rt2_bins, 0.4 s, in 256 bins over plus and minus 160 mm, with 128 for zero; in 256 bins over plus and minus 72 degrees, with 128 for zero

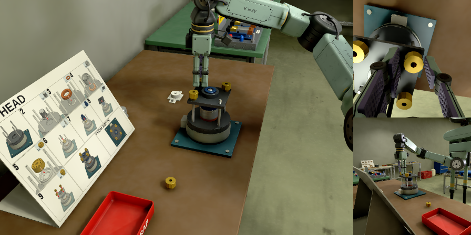R 683 -185 183, 0 0 -100, 19 -98 0, 35. Base. Camera 451 713 643, 27 -79 -55, -95 -32 -1

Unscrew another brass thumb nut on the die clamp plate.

0 128 127 128 128 128 117 178 128 128 128
